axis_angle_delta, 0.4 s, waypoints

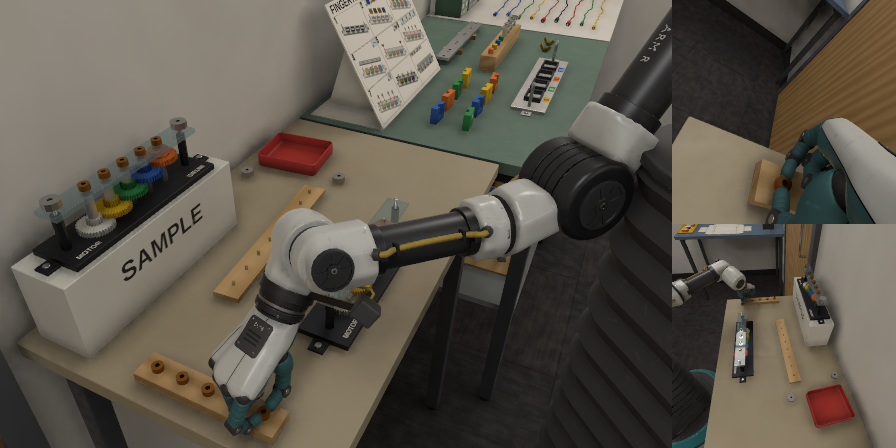R 572 -121 16, 0 0 -100, 84 55 0, 4, tips 18 32 106, 19 58 108, 7 45 63, -10 42 57, -21 41 51. Base. Camera 605 302 608, -23 -77 -59, -96 28 0

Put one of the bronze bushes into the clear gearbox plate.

position: 0.1 0.1 1.6; rotation: -0.47 -0.88 0.11 0.1; gripper: 0.0; thumb: 0.0 0.1 -0.1; index: 0.1 -0.6 -0.3; middle: 0.0 0.0 0.0; ring: 0.0 0.0 0.0; little: 0.1 0.0 0.0
base: 0.0 0.0 0.0
